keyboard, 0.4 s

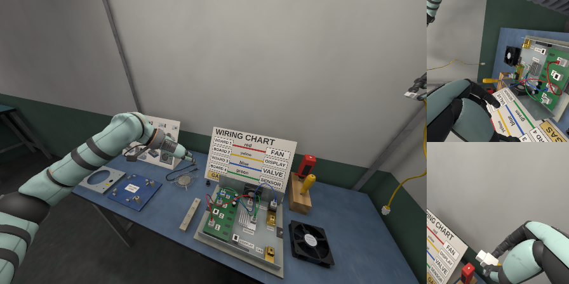R 498 102 352, -45 89 5, 13 1 99, 4, tips 13 27 104, 13 50 105, 5 38 53. L -101 337 386, 21 83 52, -93 0 38, 33, tips 13 -8 104, 13 -71 105, 5 -37 62. Base. Camera 643, 0 57 82, 100 0 0

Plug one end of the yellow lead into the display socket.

R> a53 r39 s30 q8 j1 x4
